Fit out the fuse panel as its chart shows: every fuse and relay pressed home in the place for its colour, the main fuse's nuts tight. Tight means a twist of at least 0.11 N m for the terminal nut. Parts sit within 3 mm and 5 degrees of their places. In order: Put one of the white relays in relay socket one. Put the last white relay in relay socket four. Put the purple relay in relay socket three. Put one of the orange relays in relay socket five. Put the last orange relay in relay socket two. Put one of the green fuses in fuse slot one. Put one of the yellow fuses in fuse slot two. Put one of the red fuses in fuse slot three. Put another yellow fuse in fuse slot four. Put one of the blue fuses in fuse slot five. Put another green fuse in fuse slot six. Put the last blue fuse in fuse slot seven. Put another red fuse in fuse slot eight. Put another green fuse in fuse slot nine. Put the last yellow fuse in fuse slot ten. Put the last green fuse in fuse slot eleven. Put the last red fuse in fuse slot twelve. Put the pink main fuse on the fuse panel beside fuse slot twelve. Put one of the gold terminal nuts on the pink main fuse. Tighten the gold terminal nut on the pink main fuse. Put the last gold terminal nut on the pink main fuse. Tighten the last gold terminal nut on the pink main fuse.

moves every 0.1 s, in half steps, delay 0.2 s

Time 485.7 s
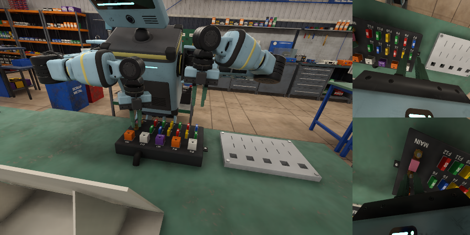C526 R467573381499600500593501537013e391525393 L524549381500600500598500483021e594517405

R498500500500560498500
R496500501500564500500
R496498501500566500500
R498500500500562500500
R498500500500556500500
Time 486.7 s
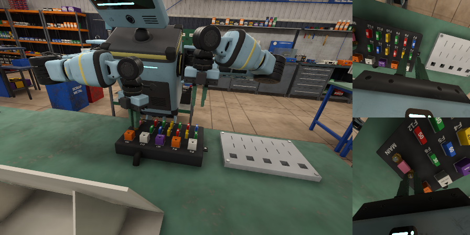C526 R466573381500600500580500440013e390526393 L524549381500600500598500483021e594517405

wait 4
R500496500
hold
hold
R500496500500500500515
R500496500500500500507
hold
hold
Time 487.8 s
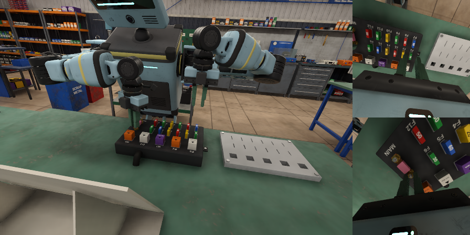C526 R466573381500600500579500439019e390526393 L524549381500600500598500483021e594517405

R500502500500488500500
R502502498500466500500
R502500498500444500500
R504500499500426500500
R506500501500418500500
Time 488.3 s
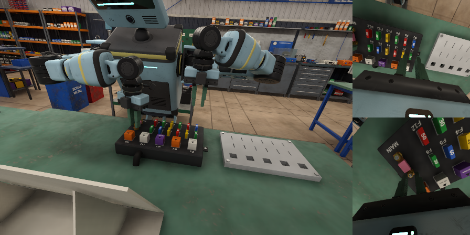C526 R466573380500600500588500453020e390526393 L524549381500600500598500483021e594517405

R506500501500416500500
R504500501500422500500
R504500501500434500500
R502500502500454500500
R502500500500478500500
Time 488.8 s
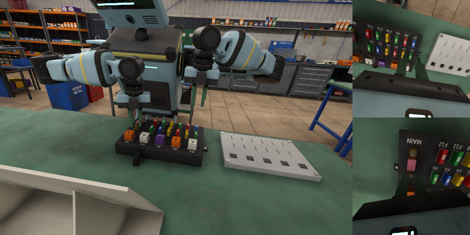C526 R467573381500600500597500524020e391526393 L524549381500600500598500483021e594517405

hold
R500500500
R498500500500500500490
hold
R500500500
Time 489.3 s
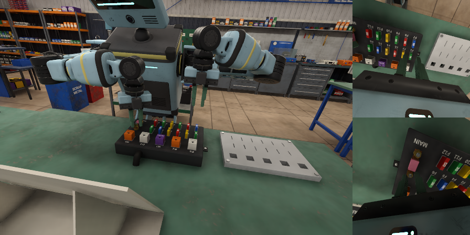C526 R467573381500600500592500538020e391526393 L524549381500600500598500483021e594517405

hold
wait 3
R500500500500520500500
R500502500500542500500
R498502500500554500500
R498502500500562500500
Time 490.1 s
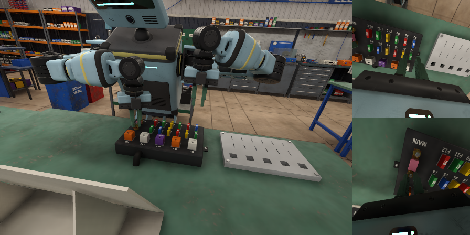C526 R467573381500600500596500529013e391526393 L524549381500600500598500483021e594517405

R496502501500566500500
R496500501500564500500
R498500500500562500500
R498500500500558500500
R498500500500552500500
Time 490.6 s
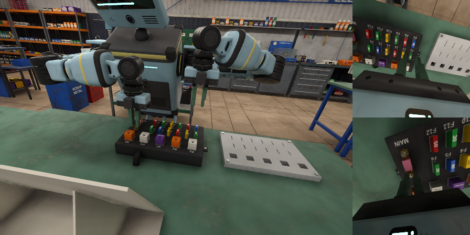C526 R466573380499600500596500473013e391526393 L524549381500600500598500483021e594517405

R498500500500546500500e496494501
R500500500500528500500
hold
hold
R500500500500500498515
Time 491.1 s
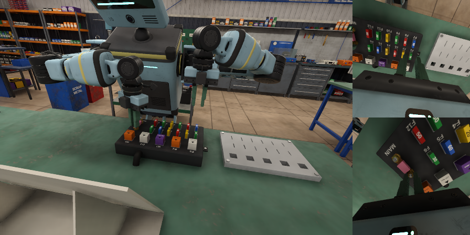C526 R466573381499600500579501439013e390525393 L524549381500600500598500483021e594517405

R500500500500500498507
R500500500500496500500
R502500500500476500500
R504500497500454500500
R504500497500434500500
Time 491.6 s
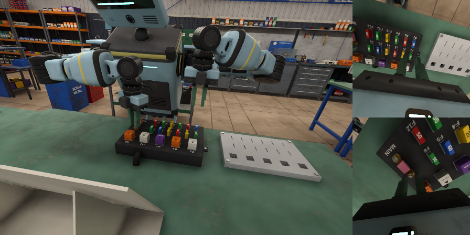C526 R466573381500600500581500441020e390526393 L524549381500600500598500483021e594517405

R504500499500422500500
R504500501500416500500
R504500501500416500500
R504500501500428500500
R502500502500442500500
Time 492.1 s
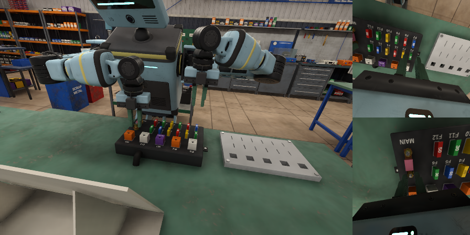C526 R467573381500600500600500504020e391525393 L524549381500600500598500483021e594517405

R500500502500466502500
hold
R500500500500498500500
R500500500500500500490
hold
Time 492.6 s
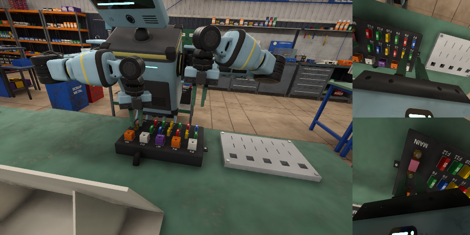C526 R467573381499600500592501538020e391525393 L524549381500600500598500483021e594517405

hold
hold
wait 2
R502500500500520498500
R500500498500540498500
R500500498500554500500
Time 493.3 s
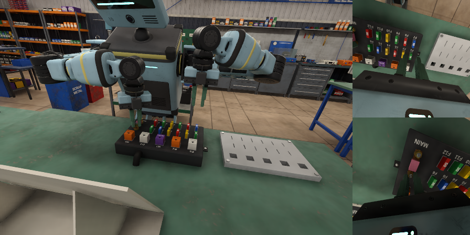C526 R467573381499600500593501537013e391525393 L524549381500600500598500483021e594517405

R498500498500562500500
R498500498500566500500
R498500498500566500500
R498500498498562500500
R498500498498558500500
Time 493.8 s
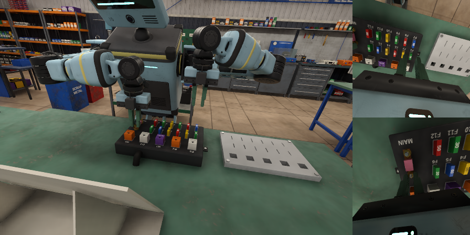C526 R466573381499600500599501484013e391526393 L524549381500600500598500483021e594517405

R498500498500552500500
R498500498500546498500
R498500498500528498500
R500500498498510500500
hold
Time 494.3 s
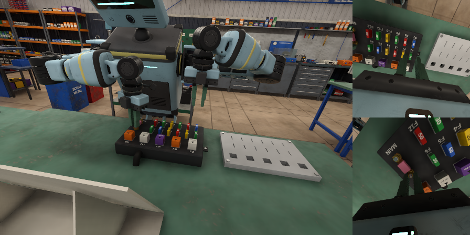C526 R466573381500600500580500441013e390526393 L524549382500600500598500483021e594517405

hold
R500500498500500500514
R500500498500500500507
hold
hold
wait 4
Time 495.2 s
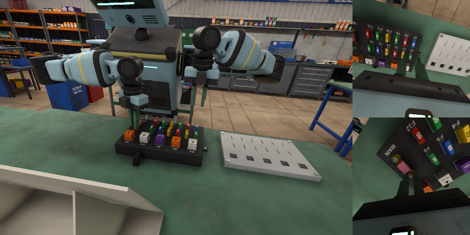C526 R466573381500600500579500439016e390526393 L524549382500600500598500483021e594517405

R500500500500496500500
R500500500500478500500
R502500500500454500500
R504500499500434500500
R504500499500422500500
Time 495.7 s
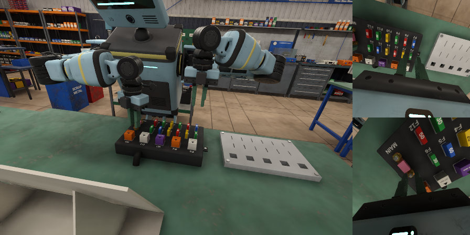C526 R466573381500600500586500448020e390526393 L524549381500600500598500483021e594517405

R504500499500416500500
R506500501500418500500
R506500501500428500500
R504500501500440500500
R502500502500466500500
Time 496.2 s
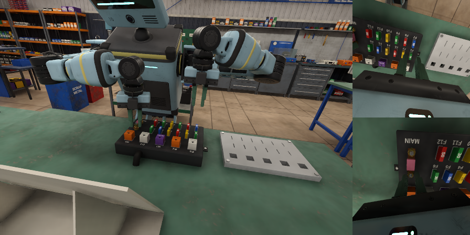C526 R467573381500600500598500518020e391526393 L524549381500600500598500483021e594517405

hold
R500500500500498500500
R500500500500500500490
hold
hold
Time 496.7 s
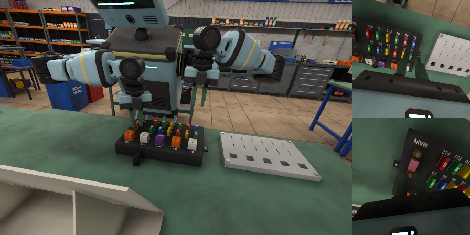C526 R467573381500600500592500539020e391526393 L524549381500600500598500483021e594517405

hold
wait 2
R500500500500520500500
R500500500500540500500
R498500500500554500500
R498500500500562500500
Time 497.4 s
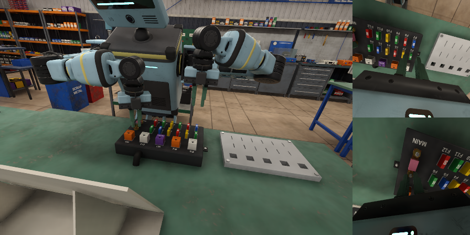C526 R467573381499600499596501529013e391526393 L524549381500600500598500483021e594517405

R498500500500566500500
R498500500500566498500
R498500500500562498500
R498500500500558500500e496494501
R498500500500552500500
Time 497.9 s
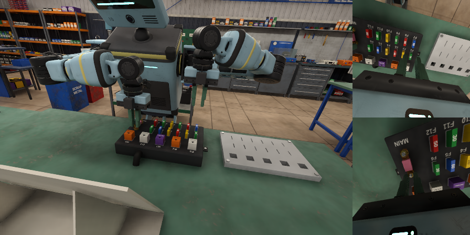C526 R466573380500600500596500472013e391526393 L524549381500600500598500483021e594517405

R498500500500546500500
R500500500500528500500
hold
hold
R500500498500500500507
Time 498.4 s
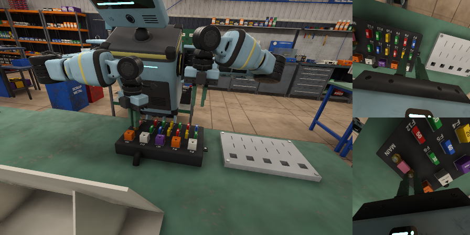C526 R465573381499600500579501439013e390525393 L524549381500600500598500483021e594517405

hold
hold
R500500500
R500500500500494500500
R502500500500476500500
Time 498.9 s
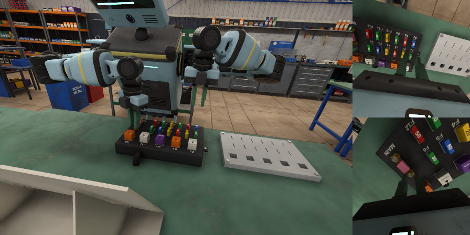C526 R466573380499600500579500439020e390525393 L524549381500600500598500483021e594517405

R502500500500454500500
R504498499500434500500
R504498499500422500500
R504500499500418500500
R504502499502418500500
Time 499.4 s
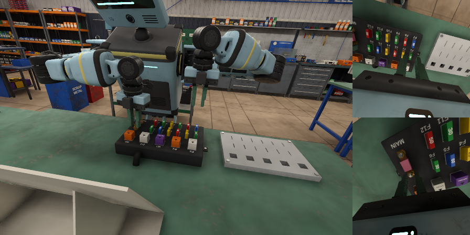C526 R466573380499600500596500473020e390525393 L524549381500600500598500483021e594517405

R504502501502426500500
R504500501500442500500
R502500502500466500500
hold
hold
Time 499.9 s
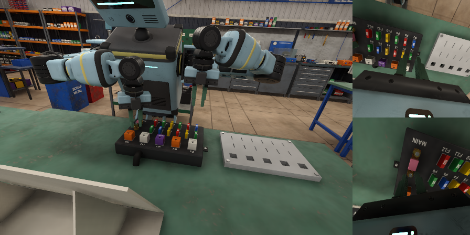C526 R467573380500600500593500536020e391525393 L524549381500600500598500483021e594517405

R500500500500500500490
hold
R500500500
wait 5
R500502500
hold
hold
R498502500500520500500
R498502500500540500500
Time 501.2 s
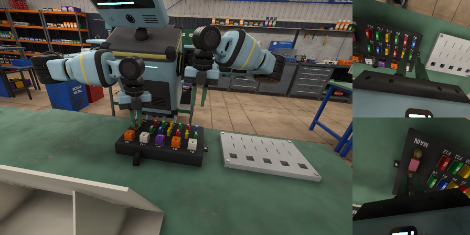C526 R467573381500600500592500538012e391525393 L524549381500600500598500483021e594517405

R498502500500554500500
R498502500500562500500
R498502500500566500500
R498502502500566500500
R498502502500562500500
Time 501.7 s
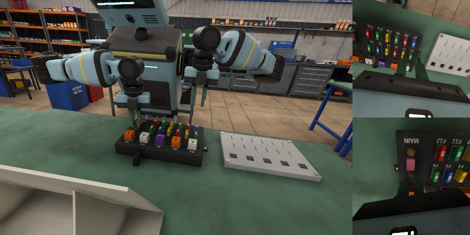C526 R467573380500600500600500503012e391526393 L524549381500600500598500483021e594517405

R498500502500558500500
R498500502500554500500
R498500502500546500500
R498500502500528500500
hold
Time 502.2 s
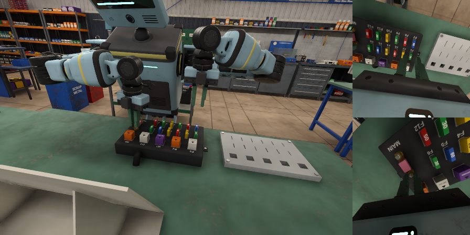C526 R466573380500600500586500449012e390526393 L524549381500600500598500483021e594517405

hold
R500500502500500500507
hold
hold
hold
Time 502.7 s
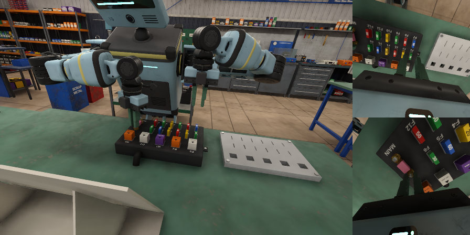C526 R465573381500600500579500439018e390526393 L524549381500600500598500483021e594517405

R500500498500496500500
R502500498500476500500
R504500497500454500500
R504500499500434500500
R504502499500422500500
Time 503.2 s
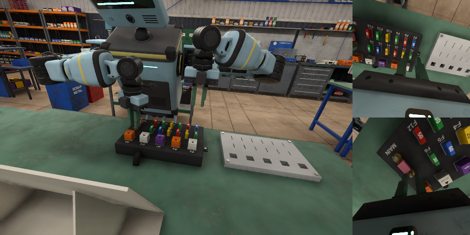C526 R466573381500600500583500445019e390526393 L524549381500600500598500483021e594517405

R504502499500416500500
R504500499500418500500
R504500501500426500500
R504500501500442500500
R502500502500466500500
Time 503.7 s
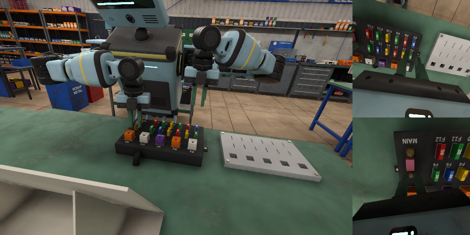C526 R467573380500600500599500511019e391526393 L524549381500600500598500483021e594517405

hold
hold
R500500500500500500490
hold
hold
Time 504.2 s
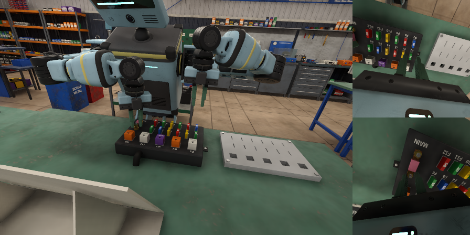C526 R467573381500600500592500538019e391526393 L524549381500600500598500483021e594517405

hold
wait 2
R500500500500520500500
R498500500500540500500
R498500500500554500500
R498500500500562500500
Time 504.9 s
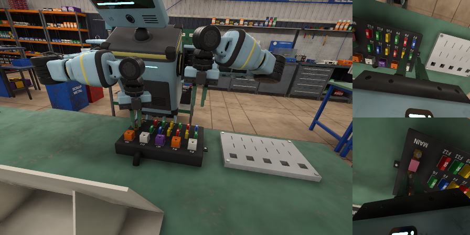C526 R467573381500600500594500533013e391526393 L524549381500600500598500483021e594517405

R496500501500566500500
R496500501500566500500
R496500501500560500500
R498498502500556500500
R498498502500552500500e496492499
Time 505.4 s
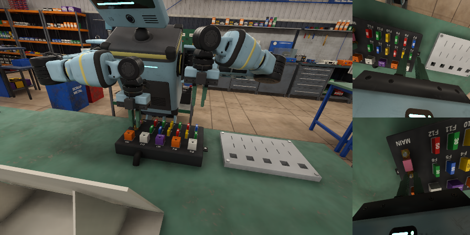C526 R466573381500600500597500478013e390526393 L524549381500600500598500483021e594517405

R498498502500546500500
R498498502500528500500
hold
hold
R500498500500500500515
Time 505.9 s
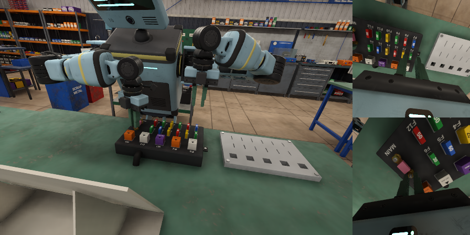C526 R466573381500600500579500439013e390526393 L524549381500600500598500483021e594517405

R500498500500500500507
hold
hold
R500502500500496500500
R500502500500476500500
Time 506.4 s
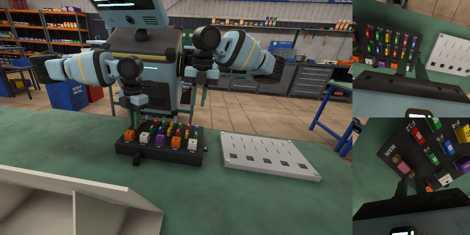C526 R466573381500600500579500439020e390525393 L524549382500600500598500483021e594517405

R500502500500454500500
R502500498500434500500
R504500497500422500500
R506500499500416500500
R506500501500418500500
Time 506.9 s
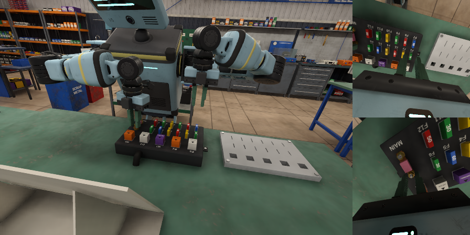C526 R466573381500600500594500465020e390526393 L524549381500600500598500483021e594517405

R504498501500428500500
R502498502500440500500
R502500500500466500500
hold
hold
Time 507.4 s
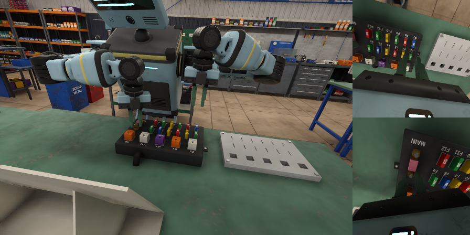C526 R467573381500600500594500533020e391526393 L524549381500600500598500483021e594517405

R500500500500500500490
hold
hold
hold
hold
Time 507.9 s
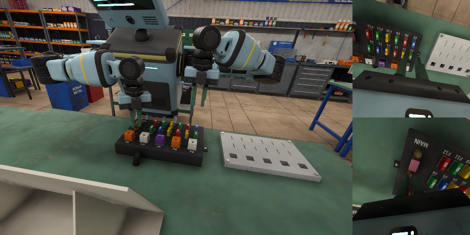C526 R467573381500600500592500538013e391526393 L524549381500600500598500483021e594517405

hold
R500500500500520500500
R500500500500540500500
R498500500500554500500
R498500500500562500500
R498500500500566500500
R498500500500564500500
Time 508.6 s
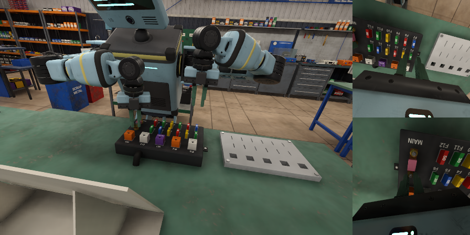C526 R467573381500600500599500514013e391526393 L524549381500600500598500483021e594517405

R498500500500560500500
R496500501500556500500
R498500502500554500500
R498500502500546500500
R498500502500528500500
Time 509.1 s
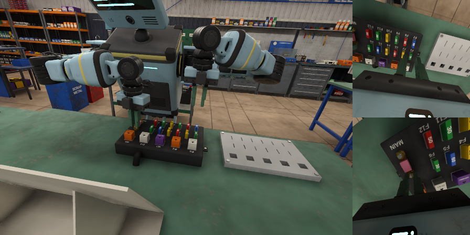C526 R466573381500600500591500458013e390526393 L524549381500600500598500483021e594517405

hold
hold
R500500500500500500514
R500500500500500500507
hold
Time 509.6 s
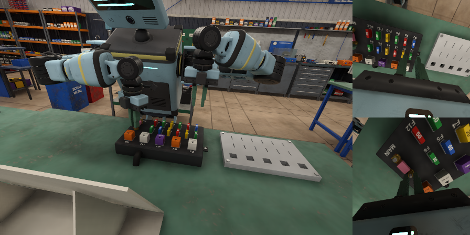C526 R466573381500600500579500439013e390526393 L524549381500600500598500483021e594517405

R500500500
R500500500500496500500
R502500500500476500500
R502500498500454500500
R504500497500434500500
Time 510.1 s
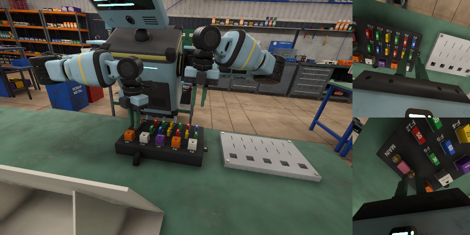C526 R466573381500600500580500440020e390526393 L524549381500600500598500483021e594517405

R504500497500422500500
R504500499500416500500
R506500499500418500500
R506500501500426500500
R504500501500442500500
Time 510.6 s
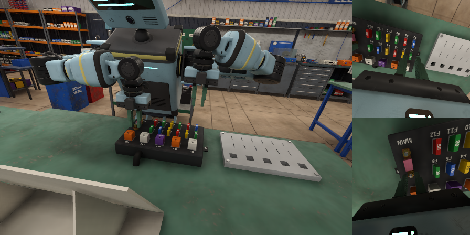C526 R466573380500600500600500496020e391526393 L524549381500600500598500483021e594517405

R500500500500466500500
hold
hold
R500498500500500500490
hold
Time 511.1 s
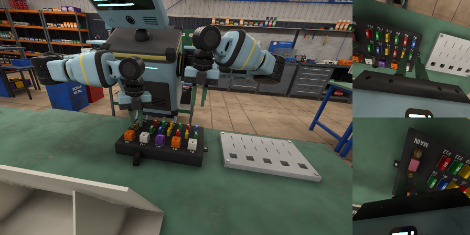C526 R467573381500600500592500538020e391526393 L524549381500600500598500483021e594517405

hold
hold
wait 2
R500500500500520500500
R498500500500540500500
R498502500500554500500
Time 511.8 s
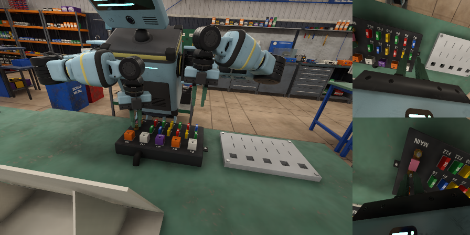C526 R467573381500600500592500538013e391526393 L524549381500600500598500483021e594517405

R498502500500562500500
R498500500500566500500
R498500502500564500500
R496500503500562500500e496494501
R496500503500558500500
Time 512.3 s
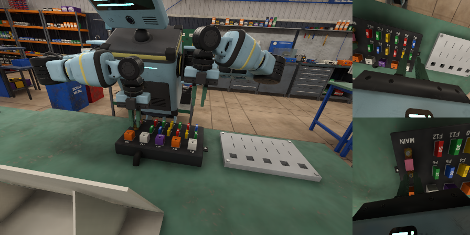C526 R466573380500600500599500490012e391526393 L524549381500600500598500483021e594517405

R498500502500552500500
R498500502500546500500
R498500502500528500500
hold
hold
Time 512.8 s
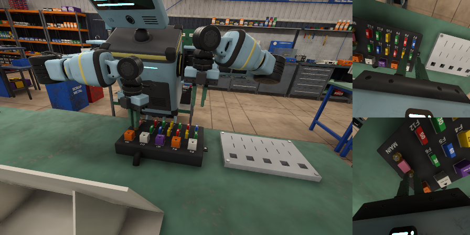C526 R465573381499600500582500442012e390526393 L524549381500600500598500483021e594517405

R500500502500500500507
hold
hold
hold
R500500498500496500500
